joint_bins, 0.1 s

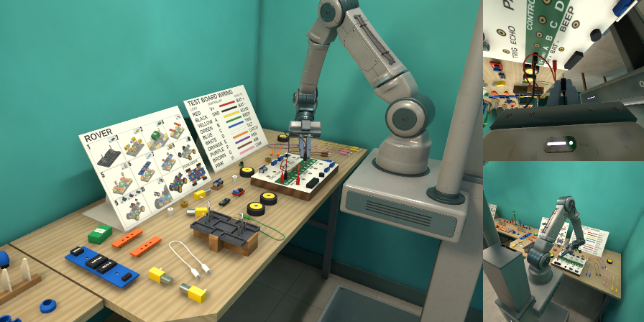R joints 6 38 -17 123 39 65 -173, 374 -16 130, -33 59 -74, -88 -47 1, 10. Torso joints 537. Base. Camera -73 1168 609, 47 -80 -38, -85 -52 2

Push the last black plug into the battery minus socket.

135 134 136 126 125 123 128 1 128 128 128 128
